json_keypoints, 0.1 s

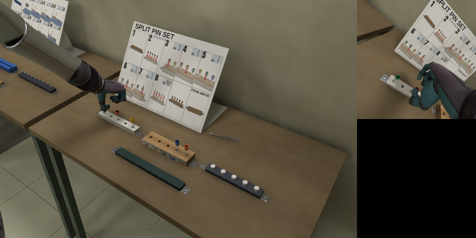R 582 424 68, 6 1 -100, 96 26 6, 14, tips 17 26 106, 17 68 108, 6 43 74, -10 40 66, -21 39 59. Base. Camera 181 -442 725, 50 62 -61, 78 -63 0
{"arm": {"points": [574.9, 422.8, 187.3, 565.8, 419.9, 66.4, 598.9, 428.8, 68.6], "thumb": [17.3, 26.3, 106.4], "index": [17.3, 68.0, 107.5], "middle": [6.2, 43.3, 73.8], "ring": [-9.6, 40.4, 66.0], "little": [-21.2, 38.8, 59.3]}, "base": [0.0, 0.0, 0.000]}

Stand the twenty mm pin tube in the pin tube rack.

{"arm": {"points": [565.1, 471.3, 170.1, 555.0, 468.8, 49.3, 588.3, 477.7, 51.3], "thumb": [17.1, 25.9, 106.2], "index": [17.2, 68.0, 107.4], "middle": [6.2, 43.3, 73.9], "ring": [-9.6, 40.2, 65.4], "little": [-21.0, 38.7, 59.3]}, "base": [-0.2, 0.0, 0.000]}
